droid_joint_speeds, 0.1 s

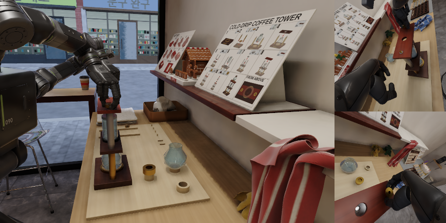R joints 138 10 -105 101 99 -96 118, 436 -14 1090, 0 0 -100, 81 -59 0, 27, tips 11 24 124, 24 65 126, 7 67 125, -10 41 57, -22 40 52. L joints 145 77 -106 126 108 -74 18, 362 253 1093, 0 0 -100, -82 57 0, 11, tips 17 -28 107, 17 -65 108, 7 -43 74, -10 -40 66, -22 -39 59. Torso joints 236. Base. Camera 642 -770 1281, 0 96 -27, 100 1 2

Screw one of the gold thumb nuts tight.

[-0.06, 0.37, 0.13, 0.33, -0.31, 0.51, -0.95, 0.64, 0.012, -0.023, 0.004, 0.000, 0.044, 0.001, -0.001, 0.023, 0.000, 0.005, -0.007, 0.023, -0.006, -0.006, 0.023, 0.02, 0.01, 0.01, -0.01, 0.02, -0.02, -0.01, 0.88, 0.000, 0.000, 0.000, 0.000, 0.000, 0.000, 0.000, 0.000, 0.000, 0.000, 0.000, 0.000, 0.000, 0.000, 0.000, -0.006, 0.000, 0.000, 0.00]
